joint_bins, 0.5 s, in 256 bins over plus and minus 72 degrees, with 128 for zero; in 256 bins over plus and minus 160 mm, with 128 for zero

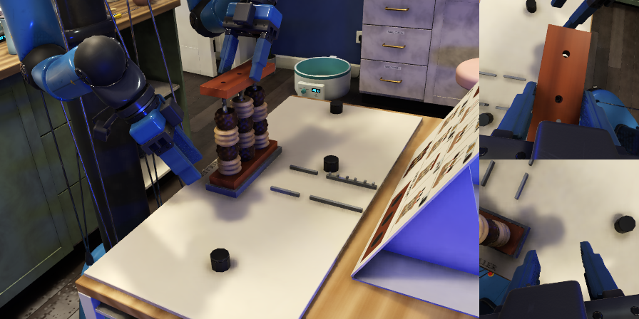R joints 8 7 106 25 -94 -49, 542 -184 124, 34 38 -86, 74 -68 0, 52. L joints -14 11 117 32 -105 -45, 483 -3 222, 16 -57 -81, -96 -27 0, 56. Torso joints 780. Base. Camera 1149 -620 559, -64 58 -50, 70 71 -7

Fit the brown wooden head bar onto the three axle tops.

128 128 128 128 128 128 141 128 127 127 128 129 127 124 128 128 128 128
